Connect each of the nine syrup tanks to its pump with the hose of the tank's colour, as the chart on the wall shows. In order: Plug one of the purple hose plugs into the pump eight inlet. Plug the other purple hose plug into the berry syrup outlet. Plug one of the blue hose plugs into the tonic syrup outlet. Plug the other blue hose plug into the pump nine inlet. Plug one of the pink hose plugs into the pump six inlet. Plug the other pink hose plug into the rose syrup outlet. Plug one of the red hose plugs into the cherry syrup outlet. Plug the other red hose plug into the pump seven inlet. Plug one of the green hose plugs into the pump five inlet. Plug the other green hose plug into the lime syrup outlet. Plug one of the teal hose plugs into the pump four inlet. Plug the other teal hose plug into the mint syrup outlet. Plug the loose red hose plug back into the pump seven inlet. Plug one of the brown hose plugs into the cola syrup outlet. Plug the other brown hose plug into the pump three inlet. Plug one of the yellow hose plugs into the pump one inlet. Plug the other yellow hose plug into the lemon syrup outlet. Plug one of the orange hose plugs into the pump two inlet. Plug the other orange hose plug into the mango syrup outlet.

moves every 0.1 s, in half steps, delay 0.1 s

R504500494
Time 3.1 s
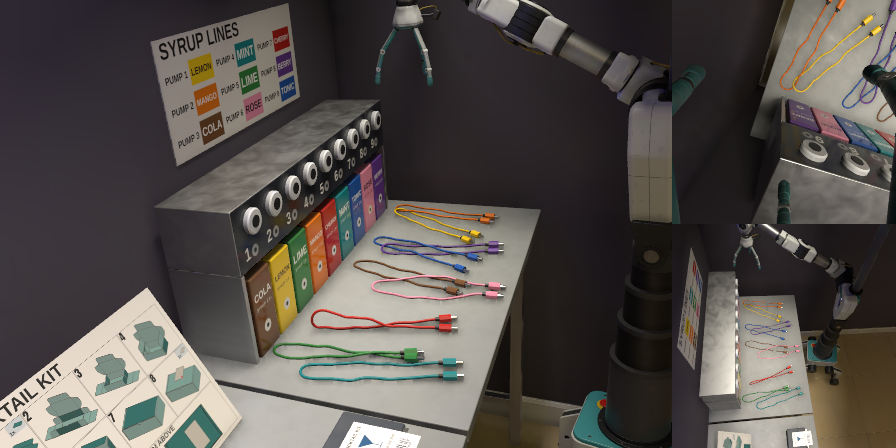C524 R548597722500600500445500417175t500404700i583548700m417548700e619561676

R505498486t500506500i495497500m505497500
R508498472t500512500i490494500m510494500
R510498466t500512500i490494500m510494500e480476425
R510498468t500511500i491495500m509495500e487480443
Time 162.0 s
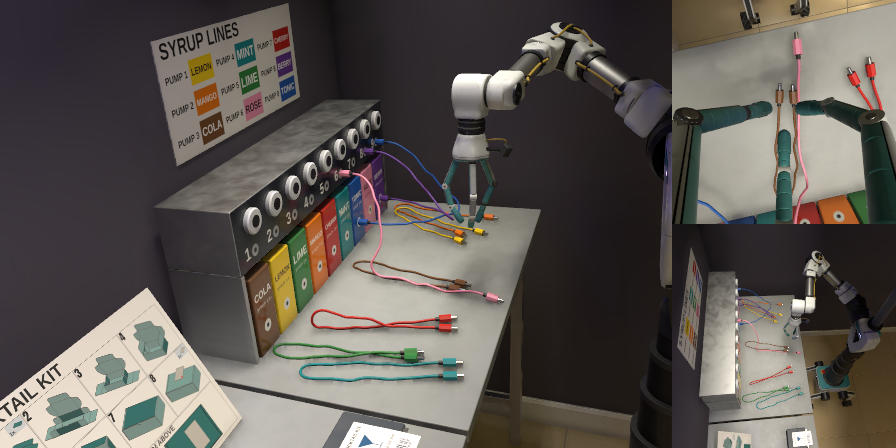C524 R564657589499600490406496466029t500479700i518510700m482511699e633574655

R500608470495608438500
R497592480505604444500e435532472
R499566486512598457500
R499544490520590467500
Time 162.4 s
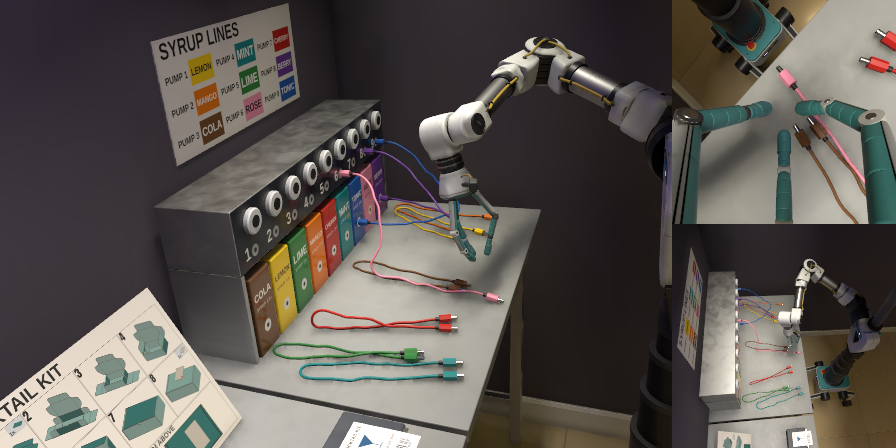C524 R565674583524595478407529523029t500479700i518510700m482511699e620581650

R500524494517564481500
hold
R500504498504516496500
hold
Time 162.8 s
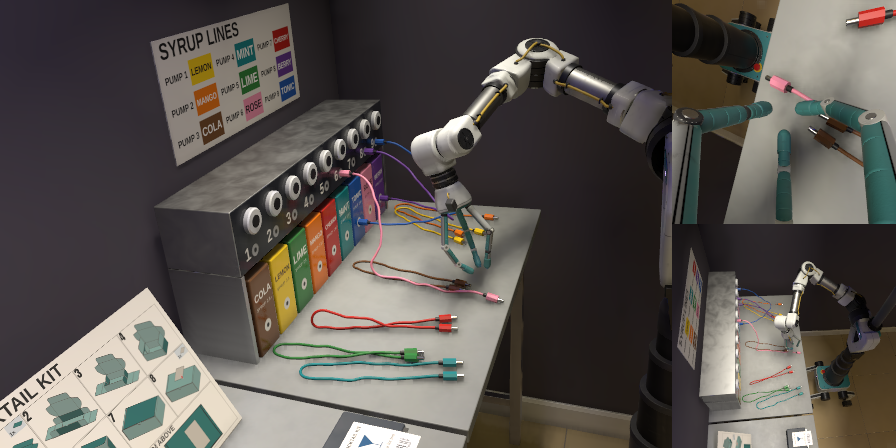C524 R565680582529593476428537559029t500479700i518510700m482511699e616580647

hold
hold
R507516478502488500500
R514536461502476500500
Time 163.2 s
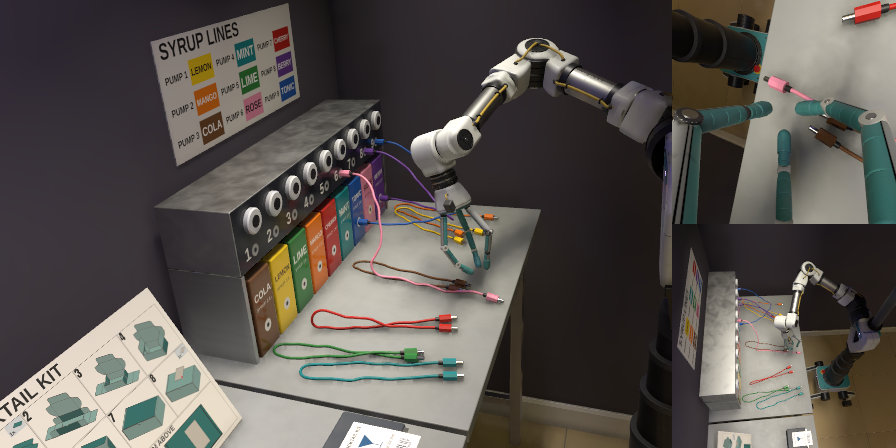C524 R565680582529593475430538561029t500479700i518510700m482511699e616580647

R519554445502468500500
R519560443500466500500e453526471
R516556457500474502500
R512548473
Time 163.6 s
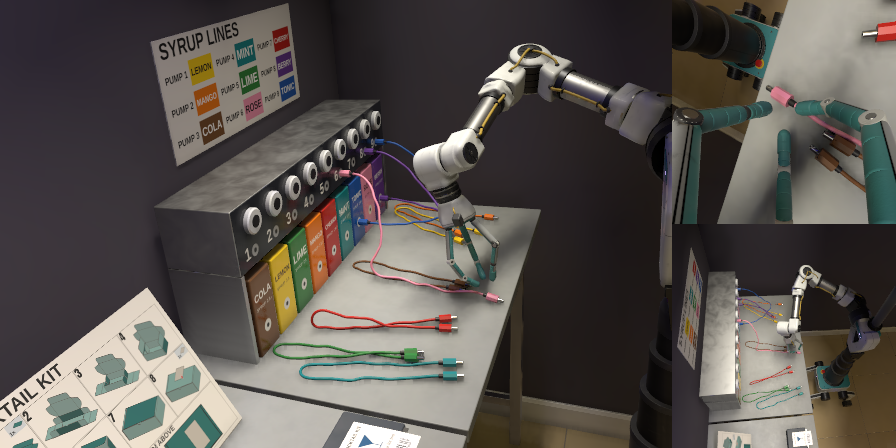C524 R567686577531593480424537553029t500479700i518510700m482511699e610583643

R507540488
R502532494
R504522496
R506512494500500500500
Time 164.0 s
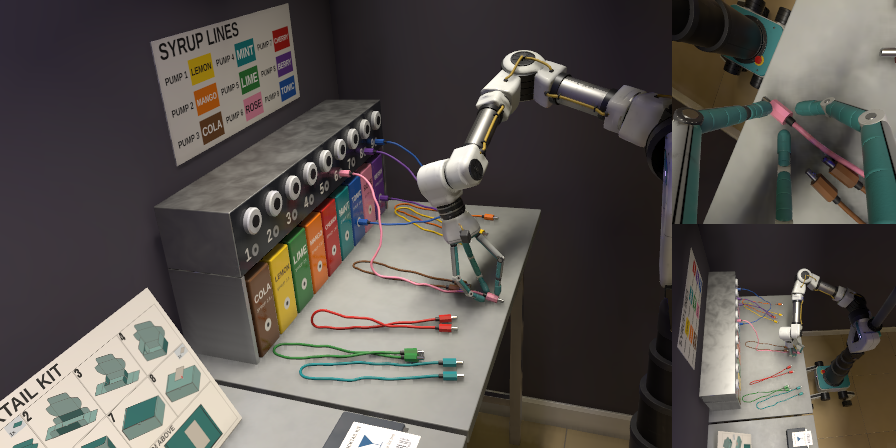C524 R569694573532593482419537545029t500479700i518510700m482511699e607586641

R508506494
R508506494500500498500i497498500m502499500
R506508496495500490500t500500501i495497500m504498500
R504510498491500481500t500499500i495497500
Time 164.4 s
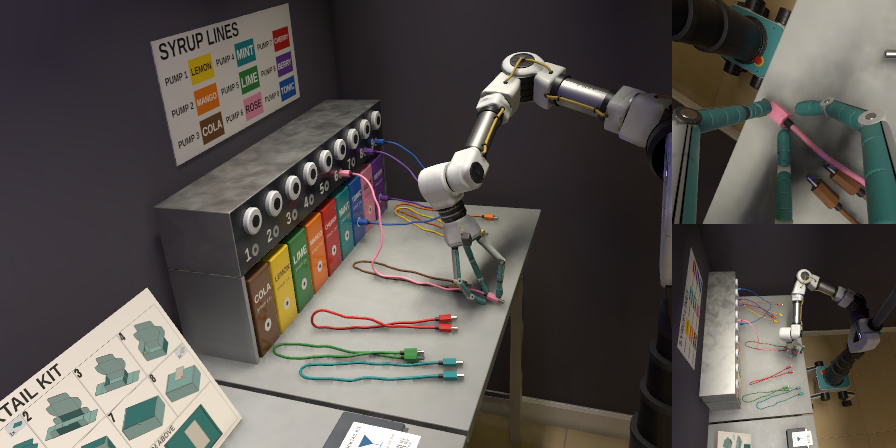C524 R570695572533593482419537545029t500478699i517510700m482510699e606587641

R502510498491500481500t500499500i495497500m504498500
Ri495497500m504498500
Rt500499500i499501500
R506502496498500498500m503499500
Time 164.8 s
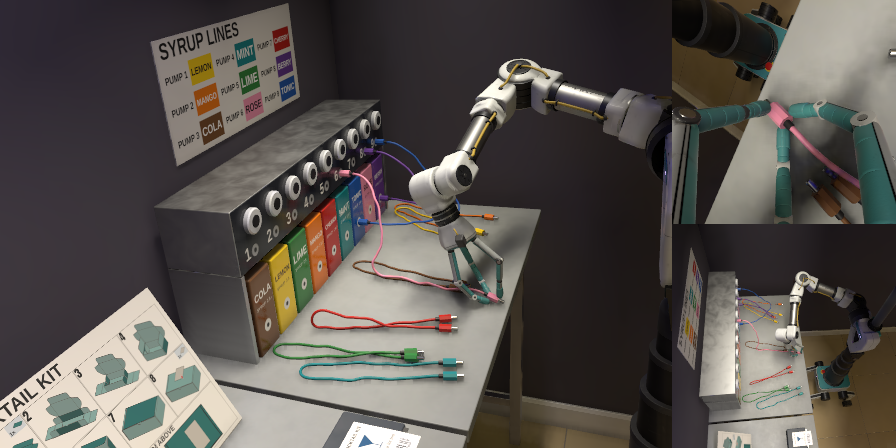C524 R570695572540589478422546543020t500477699i511505699m487507699e605591641

R506496496t500506498i493497497m506498498
R504486496t500512496i485492494m512494495
R502474496t500517495i478488491m519490492
R502460498i480488491m518489492e510476503
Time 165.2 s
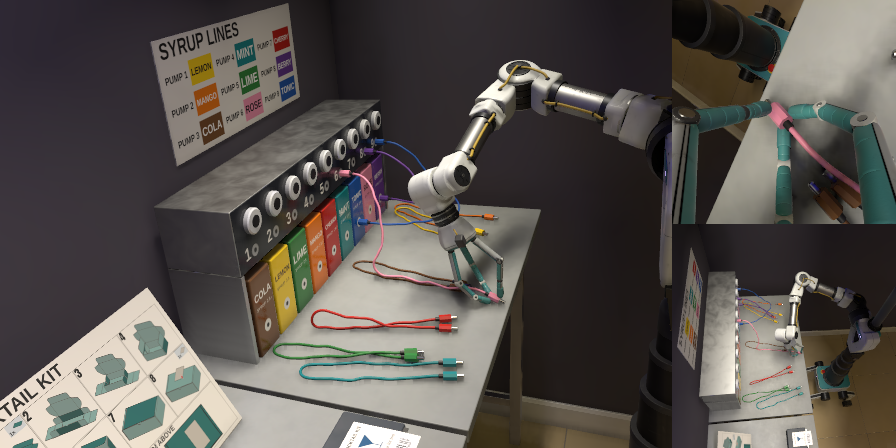C524 R571695572541588477423547543017t500479698i510505699m489506699e605591641

R500450498t500512497m519490492
R500444498i483489492
R500456496t500511497
R502472496
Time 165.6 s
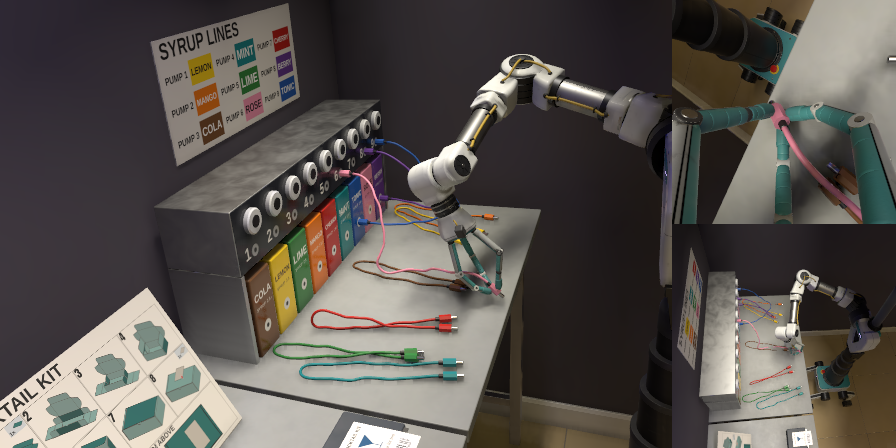C524 R571690572541588477423547543012t500482697i507504698m490505698e606587641

hold
hold
hold
hold
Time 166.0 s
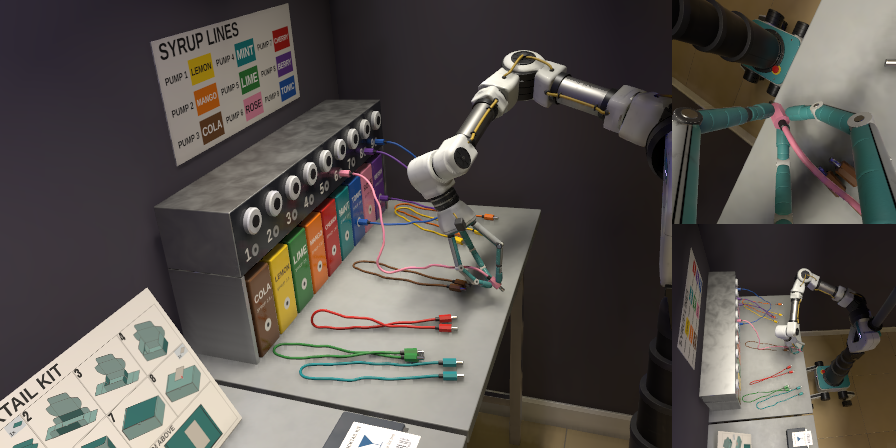C524 R571686572541588477423547543012t500482697i508503698m490505698e607586641

hold
hold
hold
R502478506492478506500t500514496i479488490m523489489
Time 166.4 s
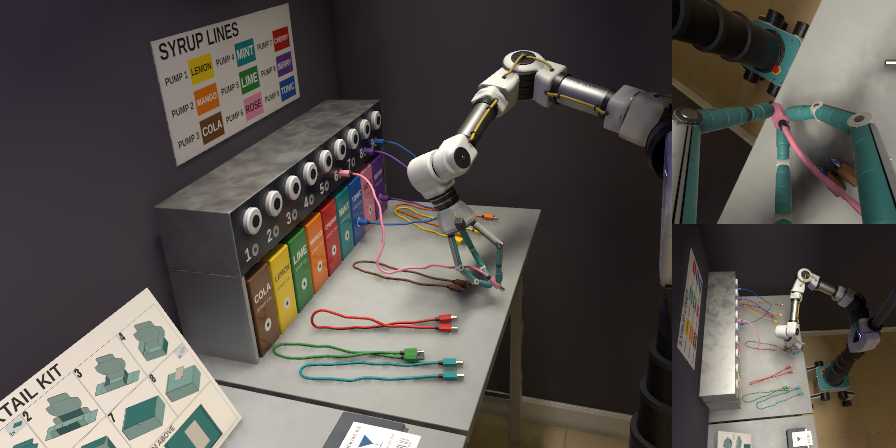C524 R571686572541588477423547543012t500482697i508503698m490505698e607586641

R503454516479456513500t500521493i471484485m530485484
R506430534471434518500i470483484m531484483e538498532
R509416551467424522500t500521493e550494539
R514404571472416531500i470483484
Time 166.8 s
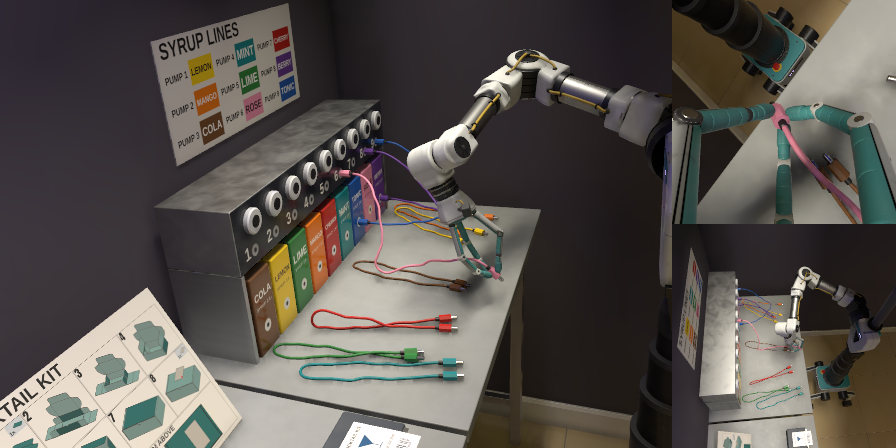C524 R571681574541589477415546525011t500483697i507503698m491505698e610586644

R517400591480410539500
R522398615494402546500
R523404635505396546500e613474554
R522416651520390543500e612480548
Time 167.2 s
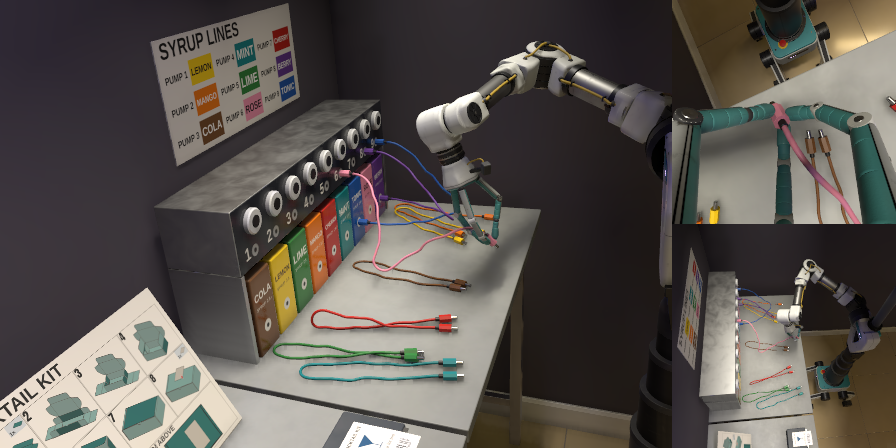C524 R573665591531594485408526472011t500483697i507503698m491505697e622583652

R519428661532384536500e610488544
R517444667543380528500e602498538
R511458671551376521500
R505474675555372513500
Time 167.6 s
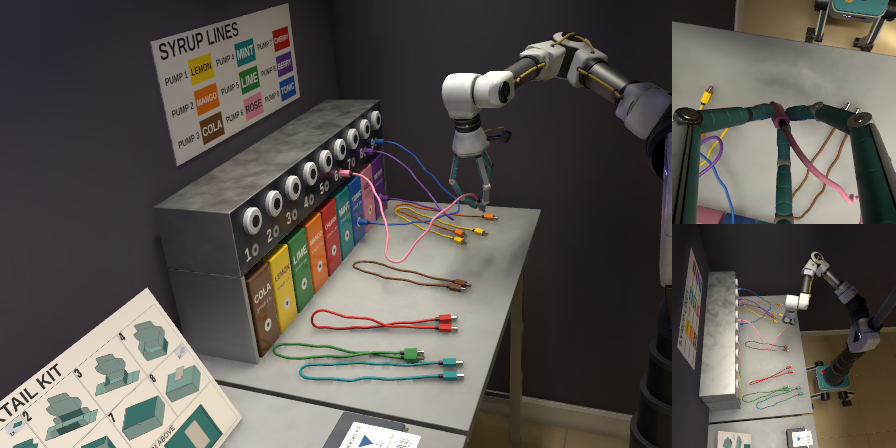C524 R574655618511599513436517425011t500483697i507503698m491505697e639580659

R498488676560370507500
R490502678562372503500e626568537
R478516677562374501500e642580534
R463534670562378501500e639590524
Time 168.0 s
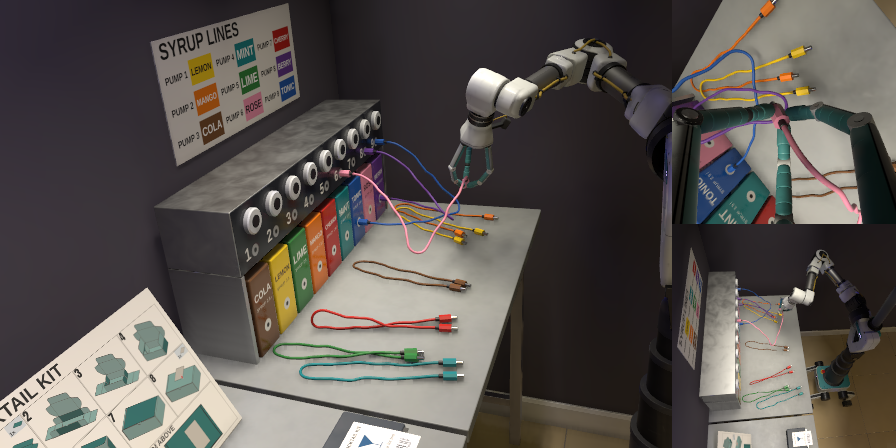C524 R571652647486590540493540409011t500483697i507503698m491505697e656586666

R447552663562384503500e635594515
R426570648562390507500e612590506
R409584633561398511500e582578502
R390596610561408515500e540566500
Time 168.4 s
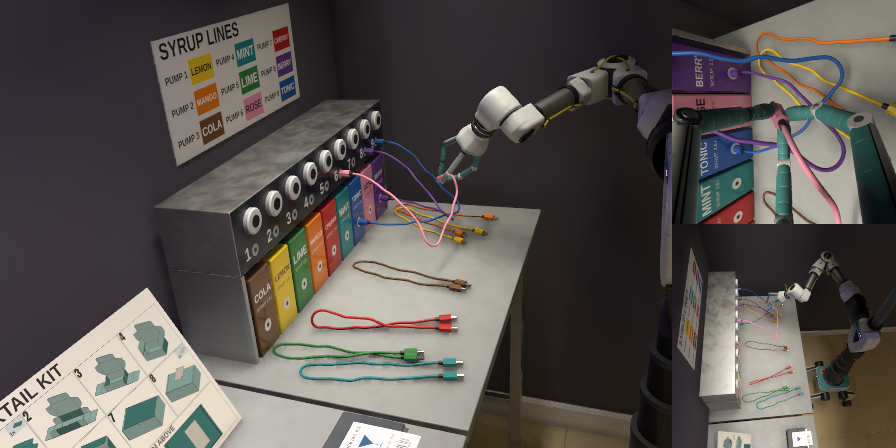C524 R559659673456575549540565436011t500483697i507503698m491505697e675599669

R379604588561418519500e500558502
R373608557561428521500e462558504
R376606529559438521500e436564503
R390598504551452519500t500523492i469483484m530483485e422566500
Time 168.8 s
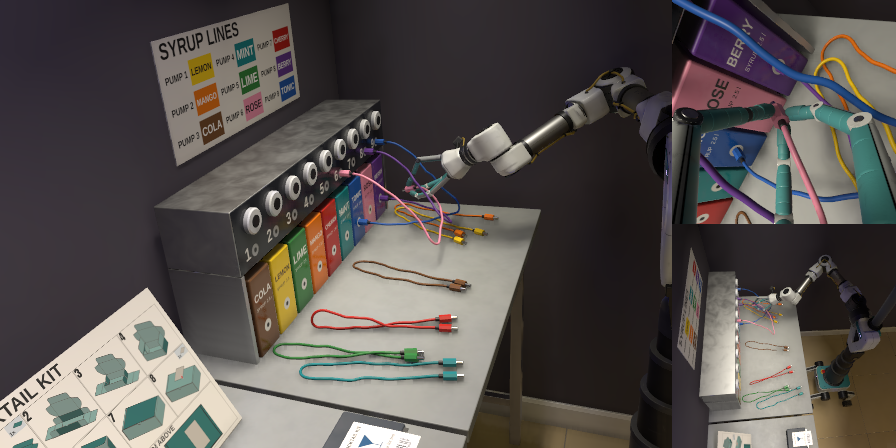C524 R538672688430554546551584479011t500483697i507503698m491505697e677608670

R406582489539466518500e424566496
R431562482523478513500e436554495
R451540481e454536496
R471520486
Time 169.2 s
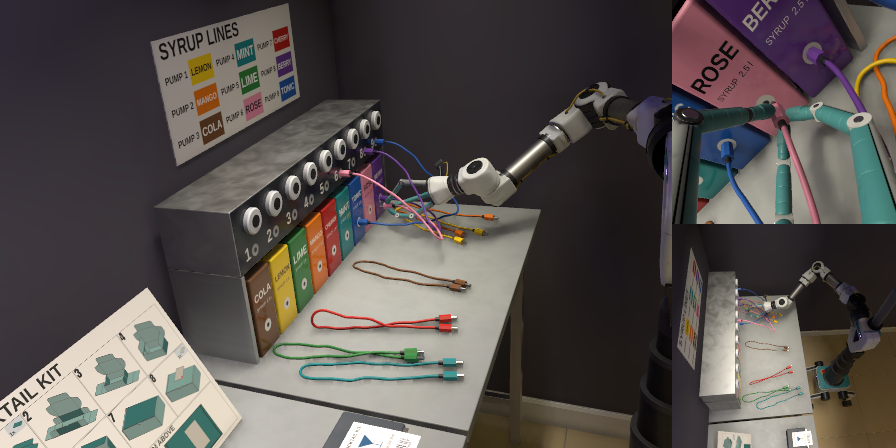C524 R524683687418538542545589506011t500483697i507504698m491505698e665617669

hold
hold
hold
hold
R494498500502502504500
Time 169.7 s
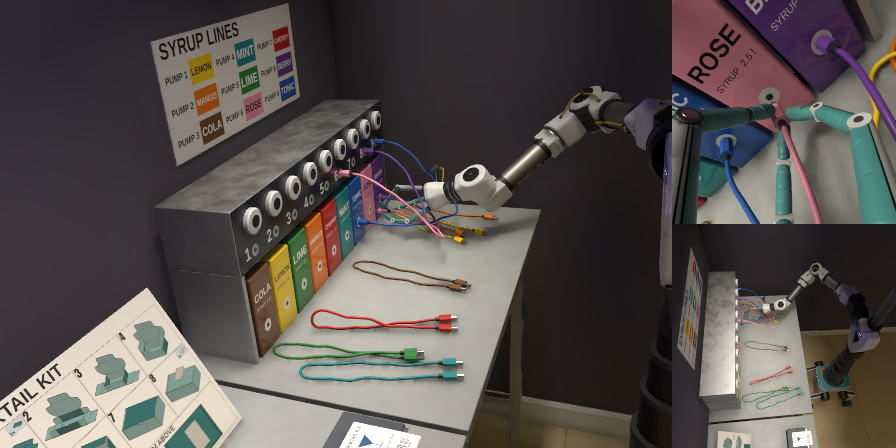C524 R521685686417537541544590507011t500483697i507504698m491505698e662619669

R486498501502506506500
R482498503502506506500
R484496501502504504500
R488496501
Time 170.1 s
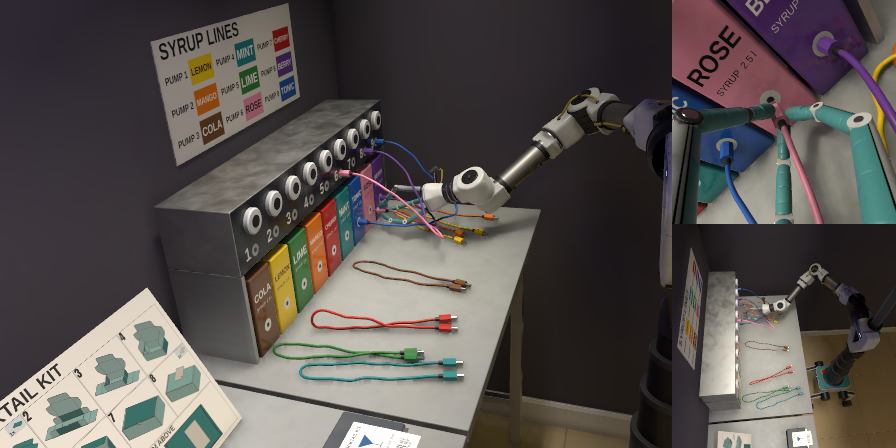C524 R519685686417535543542591507011t500483697i507503698m491505698e660620669

R490496501
R490498503
R488498503
R488496503
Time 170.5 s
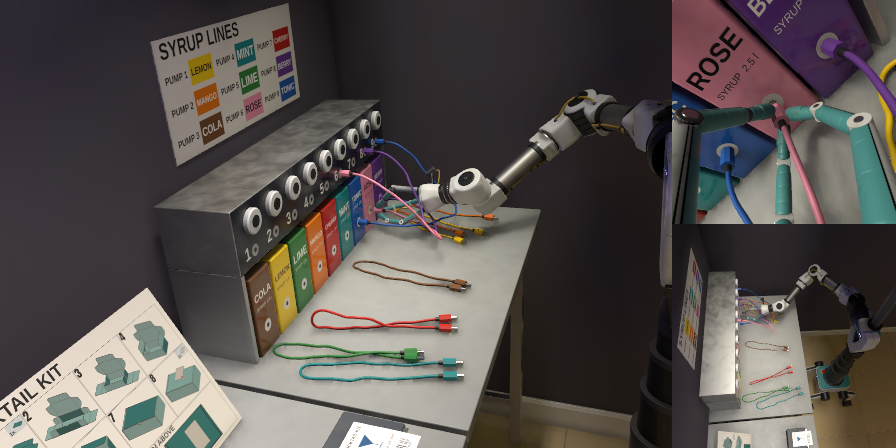C524 R517685687417534544541591507011t500483697i507503698m491505698e658621668

R488496503
hold
hold
R492496502
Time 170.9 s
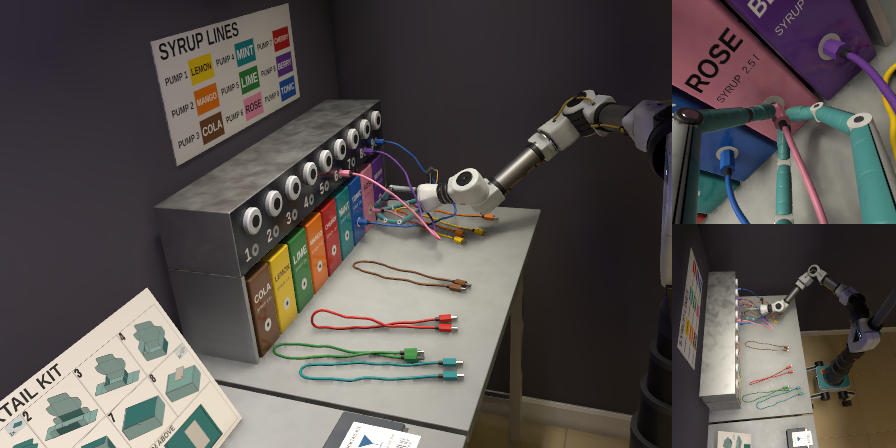C524 R516685688417534544541591507011t500483697i507504698m491505698e657621668

hold
hold
hold
R490496501t500530488i461477476m539477477
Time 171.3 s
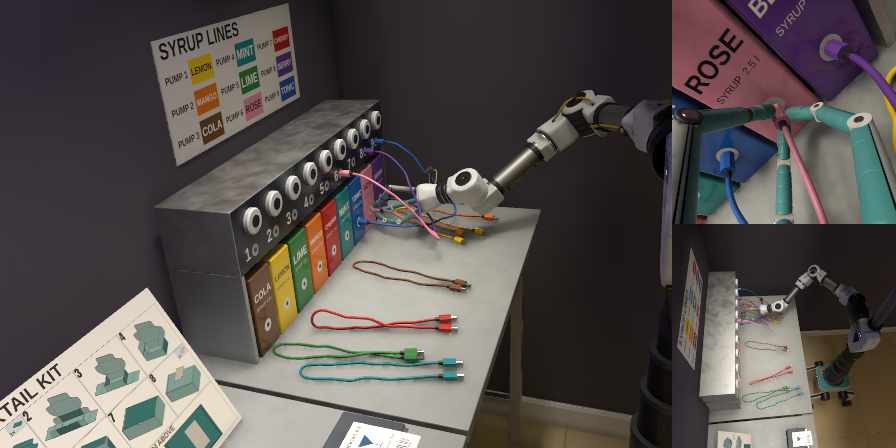C524 R515685688417534544541591507011t500483697i507504698m491505698e656621668

R486496503t500532487i459476474m541476475
R480496507t500532486i458475473m541476474
R477496509m541475474
R475496509
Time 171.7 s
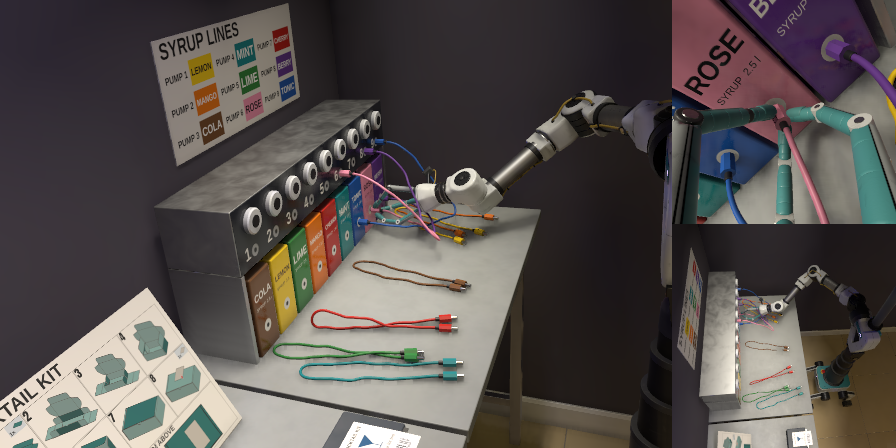C524 R515685688417534543541591507010t500485696i506505698m492506697e656621668

R475494509t500529488
R475496509
R484496505t500530487i459474473
R492498502
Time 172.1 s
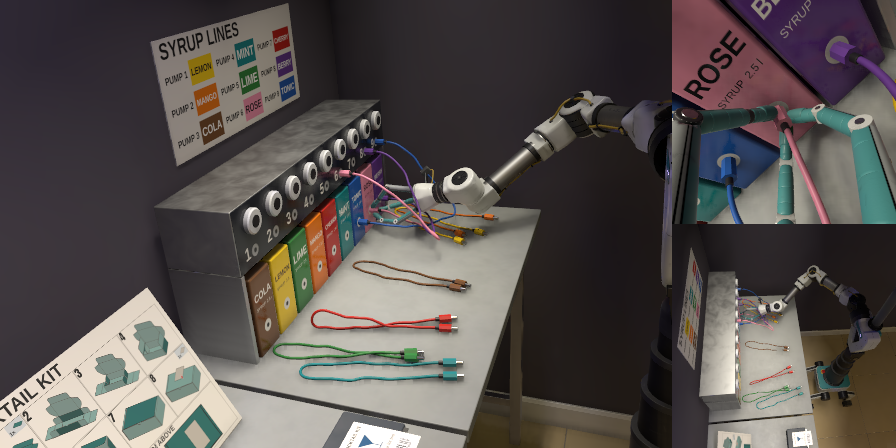C524 R513684689417534543541591507009t500486695i506506698m492508697e654621668

R500500500
R504500496
R508500494
hold
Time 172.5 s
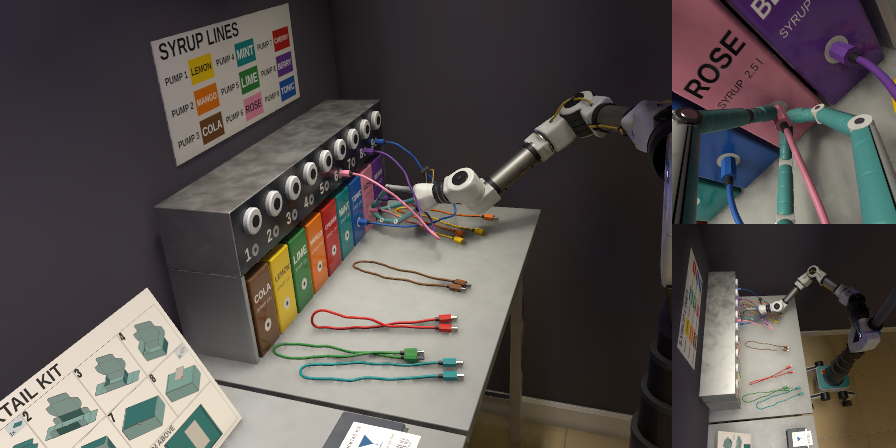C524 R513684689417534544541591507009t500485695i506506698m492507698e655621668

hold
Rt500530488m540475475
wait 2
R502498498
R498498498t500524491i468481482m531481483
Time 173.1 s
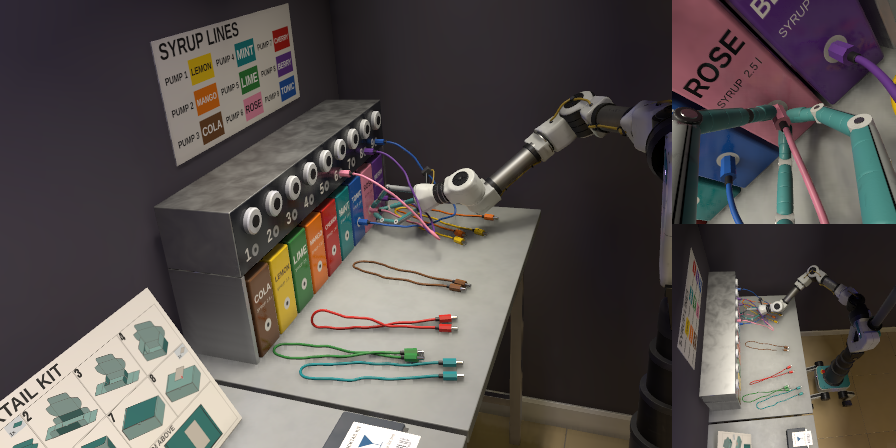C524 R514685689417534544541591507009t500485696i506505698m492506698e655621668

Rt500508497i489493495m511493495
Rt500499500i501500500m499500500
Rt500499500i501500500m499501500
Rt500499500i501501500m499501500
Rt500499500i501501500m499501500
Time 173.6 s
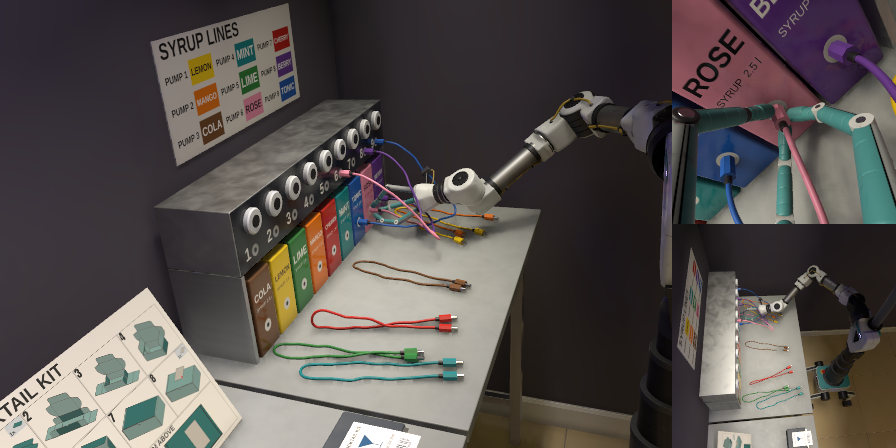C524 R514685689417534544541591507013t500482696i508506698m491507698e655621668

Rt500495501i505503500m495503500
R500496498t500491503i511506501m491504501
Rt500490503i511505501m491504501
Rt500495502m494502501
R502492498t500495502
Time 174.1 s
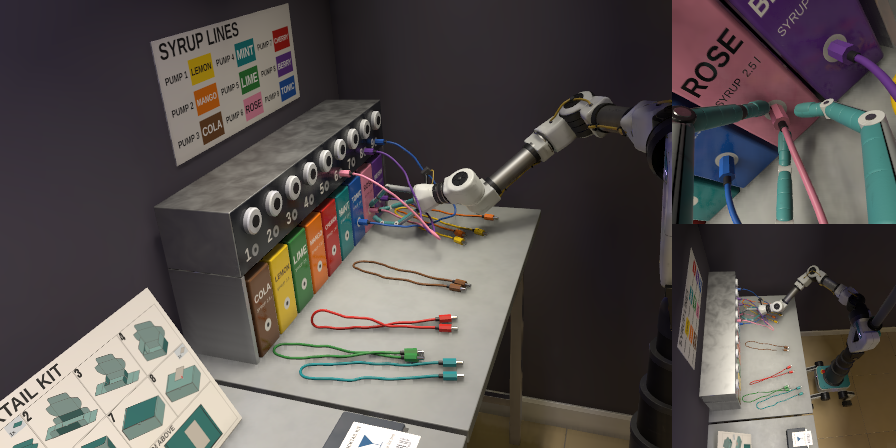C524 R513685689417534543541591507032t500475698i518511699m482511699e655621668

R518486493t500495501
R541478488t500494501i501500500m499500500
R567468482t500496501
R588460475498500500500t500502500
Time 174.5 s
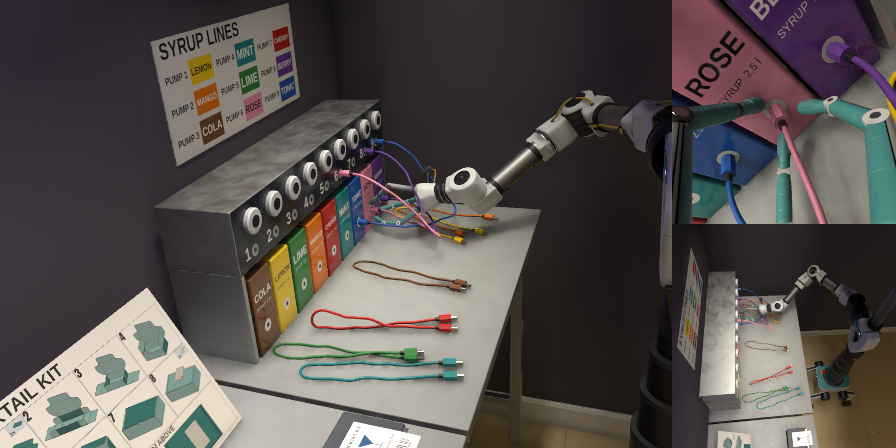C524 R515684688417534544541591507039t500470699i520512699m480512699e657621668

R606450472490504503500t500505500e606474506
R618440466476510507500t500503499i498499500m502499500e622470501
R632420463456524504500t500505500i497499500m505498500
R639406457434536498500t500505500
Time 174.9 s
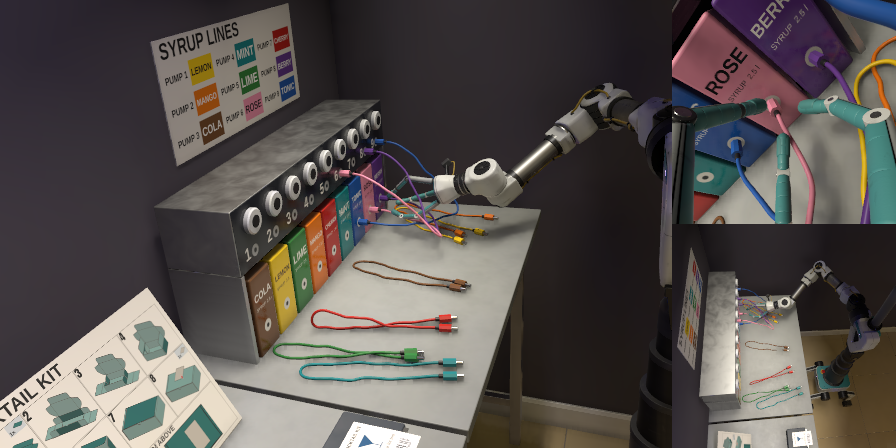C524 R530678685417535543540592502038t500473699i521512699m479512699e672617670

R625394455420546494500i499499500
R605390450412554489500t500504499i494496499m506496498
R574390422411562485500t500501500i500499500m500500499
R548392386411572479500t500501500i501501500m499501500
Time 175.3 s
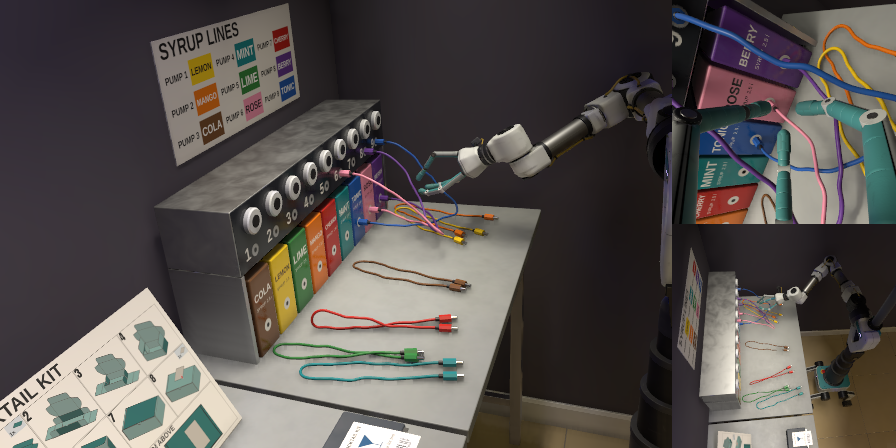C524 R550663681427552544536584460028t500478699i517510699m483510699e690611668

R535410338413582475500i503502501e385416514
R529428303417590471500e345402508
R517452291424600470500e312390490
R499466296432608466500e297390473
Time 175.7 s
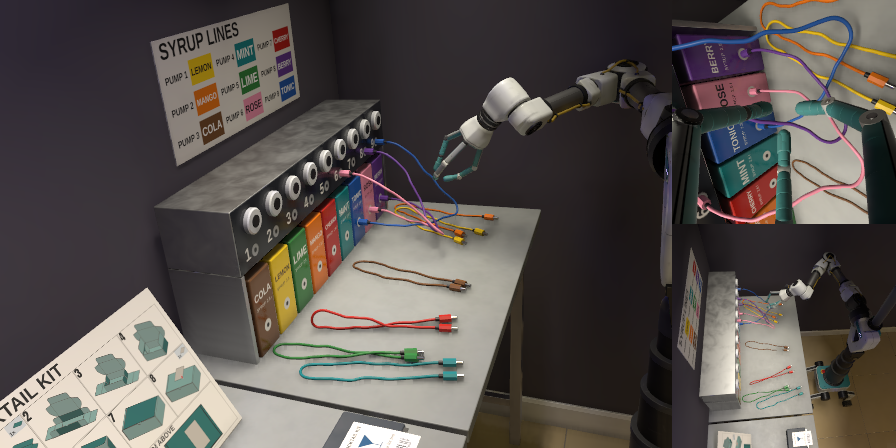C524 R558651661450578537518551416029t500479699i518511700m482510699e678601669

R481484305442614465500e284398450
R466498310450616461500e283416430
R458518313460618460500e290438415
R454534319470618458500e303462403
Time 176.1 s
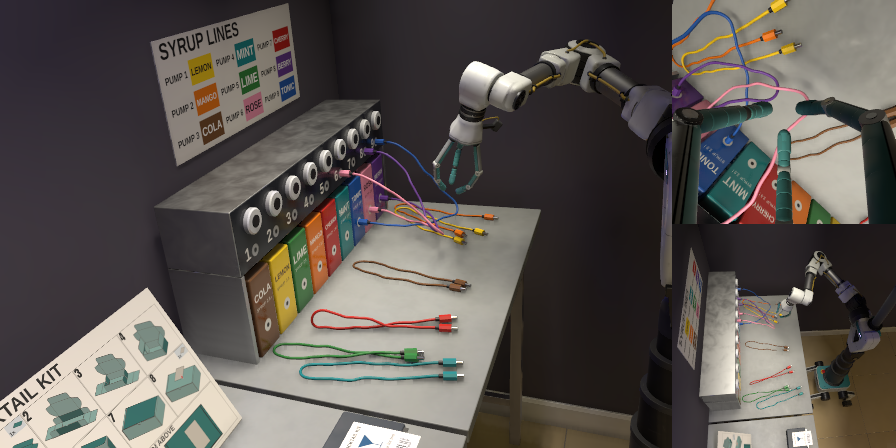C524 R560650630484595526471521407029t500479699i518511700m482511699e646585663

R453554335480616457500
R456570355488612457500
R462578386498606460500
R470578416506600466500
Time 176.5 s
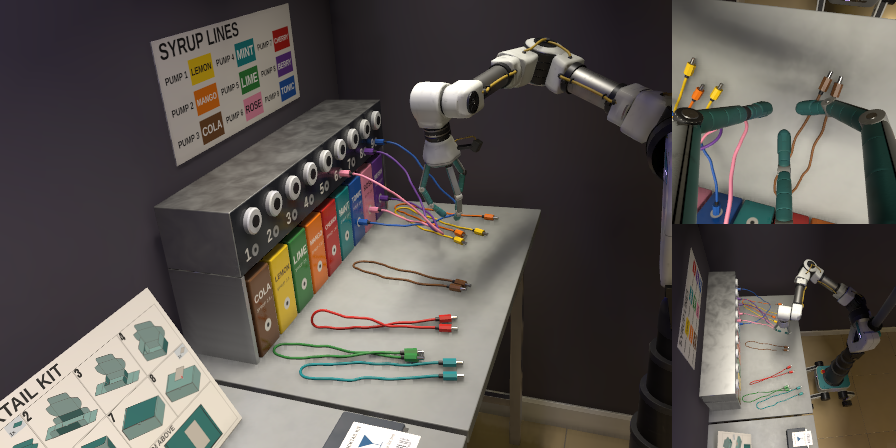C524 R555657604519598512425522437029t500479699i518511700m482511699e617580647

R481564445513590477500e435524448
R488548465521580489500
R495528480518558497500
hold
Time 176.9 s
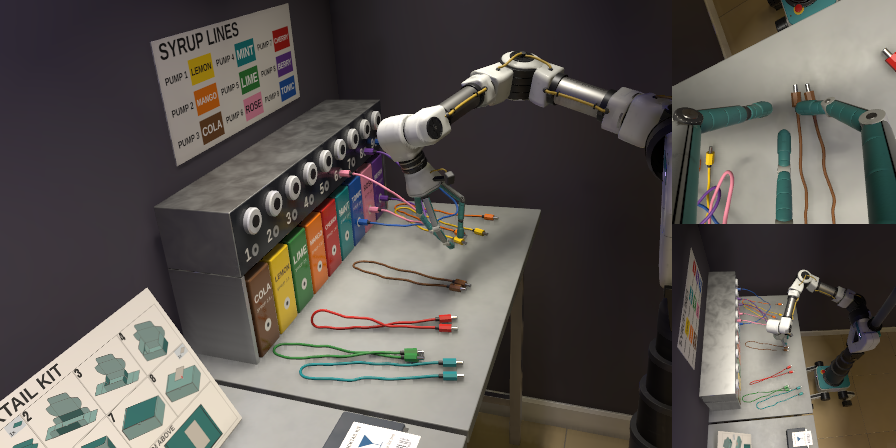C524 R552668592537593502409537482029t500479699i518511700m482511699e603585637

hold
hold
hold
hold
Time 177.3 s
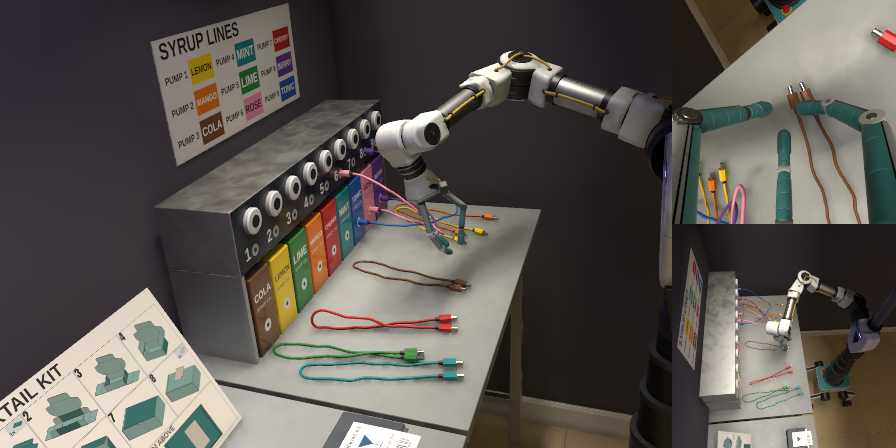C524 R552669591538593501407538497029t500479699i518511700m482511699e603584636

B500501500
B501508500
B503521500
B504536500
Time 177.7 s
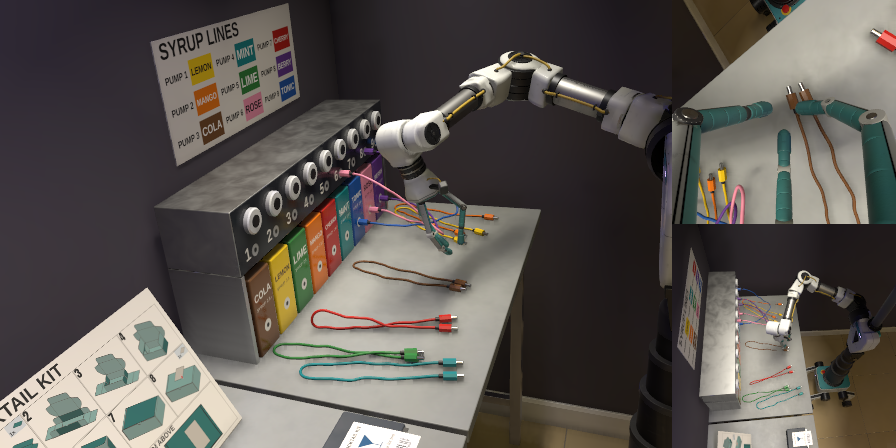C524 R552669591537593501407537497029t500479699i518511700m482511699e602584635

B506549500
B507557501
B507558501
B506552500
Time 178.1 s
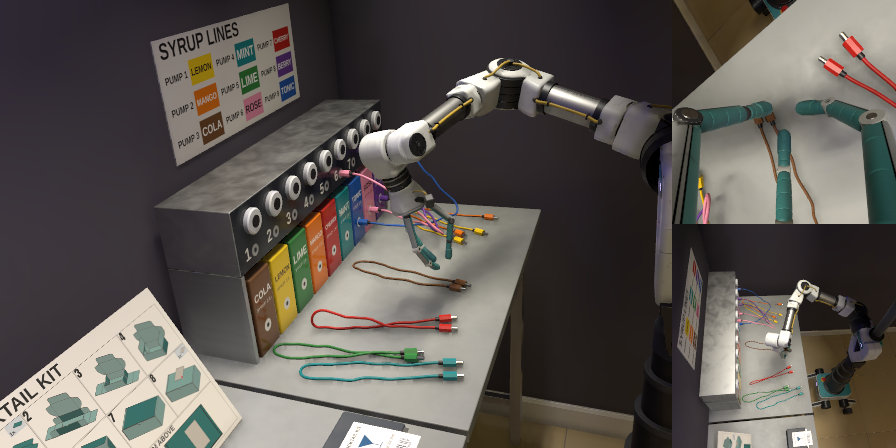C524 R540669571537593501407537497029t500479699i518511700m482511699e591584618

B505542500
B504528500
B502512501
hold
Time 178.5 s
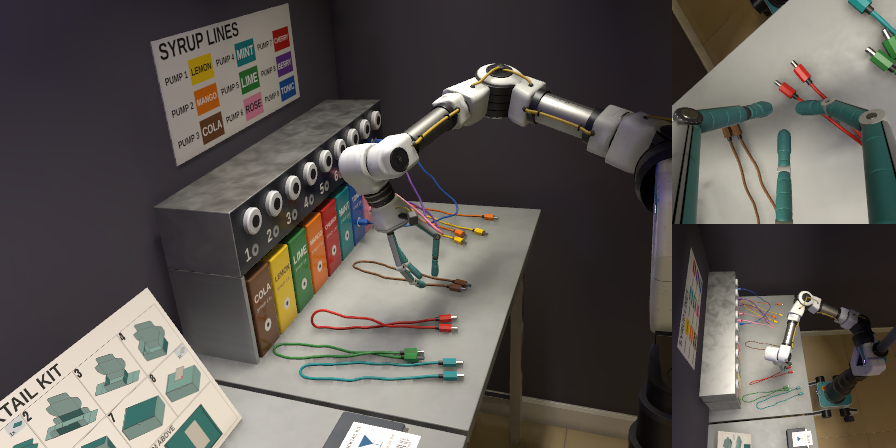C524 R532669556538593502407538497029t500479699i518511700m482511699e583584603

hold
R506498506
hold
hold
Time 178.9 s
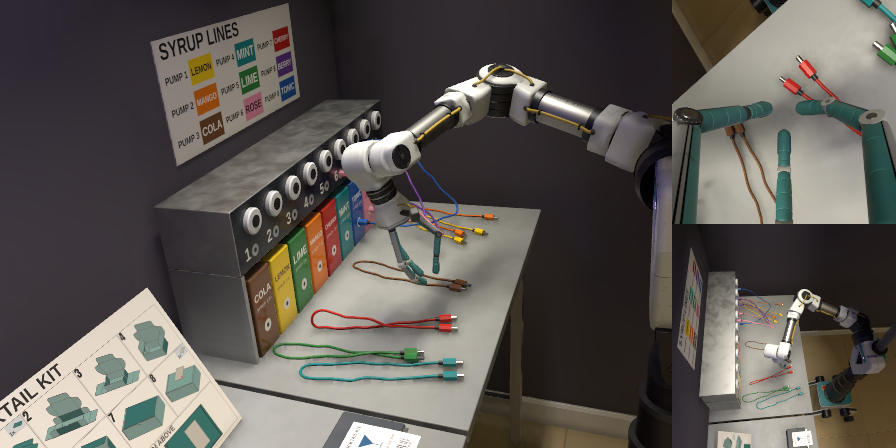C524 R533669559537593501407537497029t500479699i518511700m482511699e583584604

hold
hold
hold
hold
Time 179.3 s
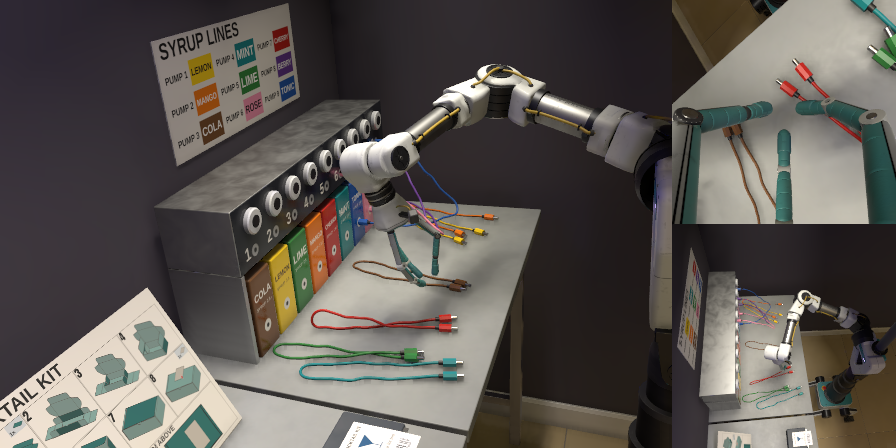C524 R532669557537593501407537497029t500479699i518511700m482511699e582584603

hold
R508520494500502500500
R514546493
R525576491500506500500
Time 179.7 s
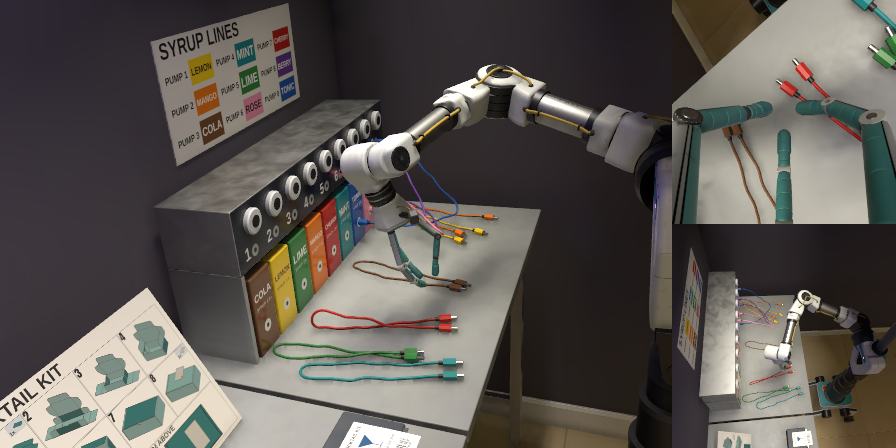C524 R532671557537593501407537497029t500479699i518511700m482511699e582584603

R529594492500506500500
R531596490500506500500e501542514
R529588490500506500500e499540512
R521570491
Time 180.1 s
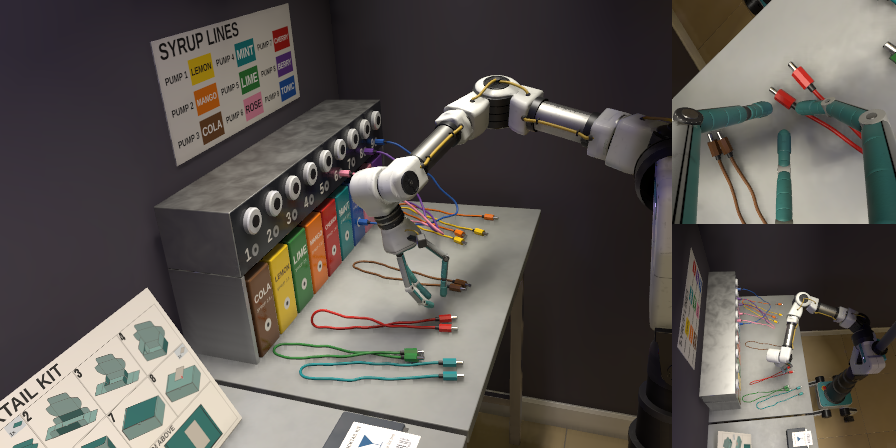C524 R536685556538593500407538500029t500479699i518511700m482511699e582591605

R512556495
R504542496
R502532498
R506520496
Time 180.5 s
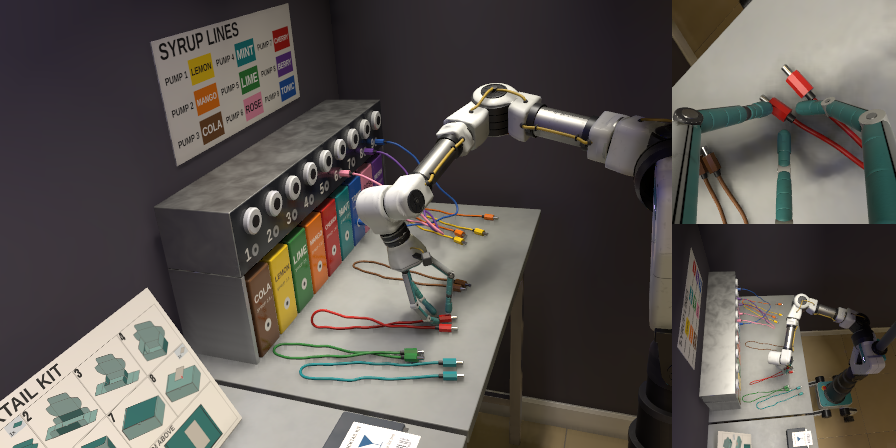C524 R538693556538593499407538501029t500479699i518511700m482511699e582595606

R510512497
R516508497
R518508497500500498500t500501501i497498500m502499500
R514510499501500490500t500499501i495497500m504498500
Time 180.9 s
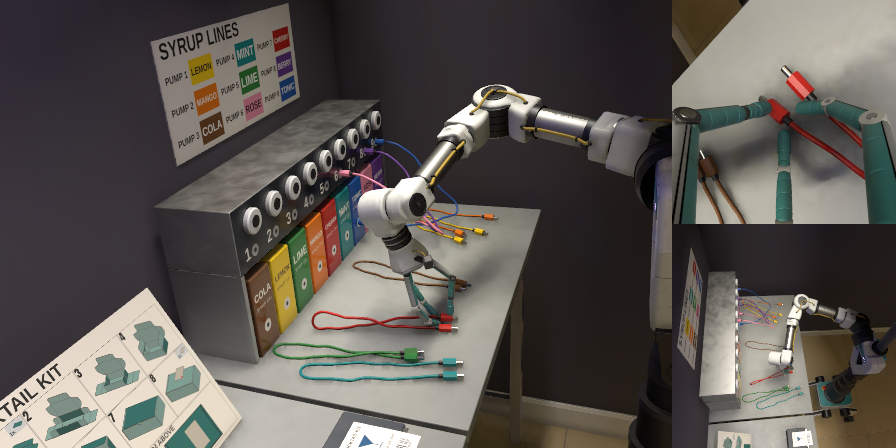C524 R539695556538593499407538501030t500478699i518511700m482511699e582596606

R508512498501500480500i495497500
R504512498499500480500i495497500m504498500
Rt500499500i495498500m504498500
Ri495498500m503498501
